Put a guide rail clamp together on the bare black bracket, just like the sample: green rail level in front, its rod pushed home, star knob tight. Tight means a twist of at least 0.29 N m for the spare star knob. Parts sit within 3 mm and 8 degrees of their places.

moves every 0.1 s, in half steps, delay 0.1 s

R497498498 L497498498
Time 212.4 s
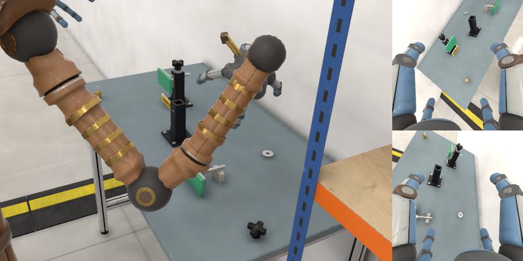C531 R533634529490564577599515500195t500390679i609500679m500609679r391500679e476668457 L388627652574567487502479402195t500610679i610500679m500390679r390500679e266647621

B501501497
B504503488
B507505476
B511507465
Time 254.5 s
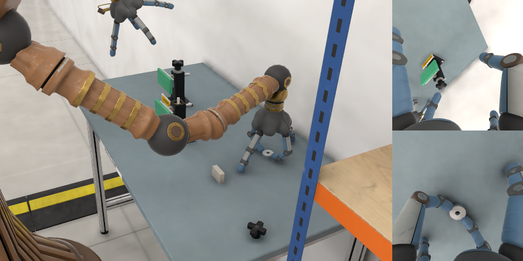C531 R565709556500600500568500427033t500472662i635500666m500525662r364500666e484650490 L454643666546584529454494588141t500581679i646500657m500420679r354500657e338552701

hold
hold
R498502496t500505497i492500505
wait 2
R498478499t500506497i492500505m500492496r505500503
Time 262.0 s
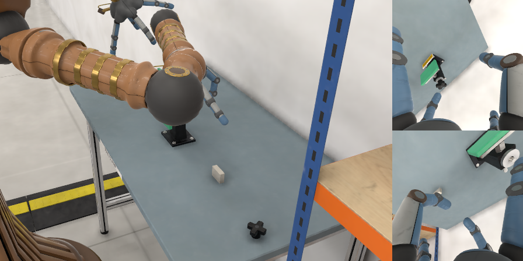C531 R509659539537592511574464556048t500467663i646500658m500534662r360500663e488592427 L454643666546584529454494589141t500581679i646500657m500420679r354500657e338552701

R540500406489470487500r494500494e435476405
R540502403488470489500e429476411
R540504403487470490500e429470420
R541506404485470494500e432468431
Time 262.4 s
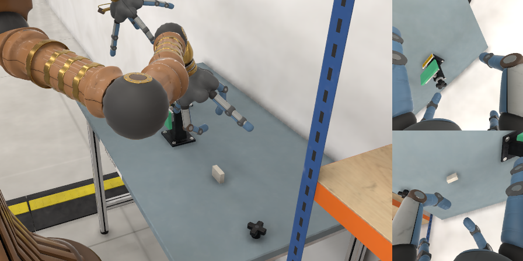C531 R518660518542590512555464575048t500467663i646500658m500534662r360500663e472586407 L454643666546584529454494589141t500581679i646500657m500420679r354500657e338552701

R540506406485468498500e434466441
R541510404485468503500e443462455
R542514407484470507500
R540516410483470509500
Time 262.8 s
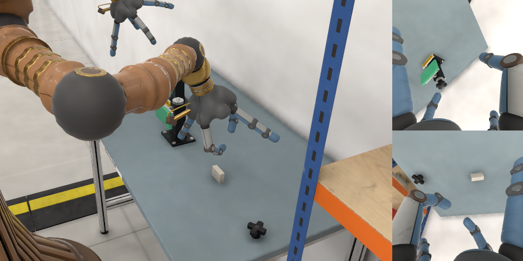C531 R528662497538592512535474590048t500467663i646500658m500534662r360500663e459578396 L454642666546584529454494588141t500581679i646500657m500420679r354500657e339552701

R538520414485470510500
R538522418486472513500
R536528421485472514500e502486504
R533534427487472515500e511492509
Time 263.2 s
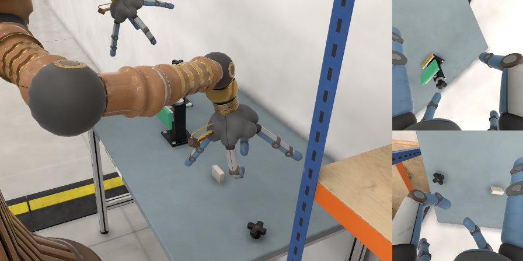C531 R536668478526596508515487598048t500467663i646500658m500534662r360500663e455575393 L454643666546584529454494588141t500581679i646500657m500420679r354500657e339552701

R532540433487472518500
R527548442487472518500
R522556450487474518500
R515556465490476517500
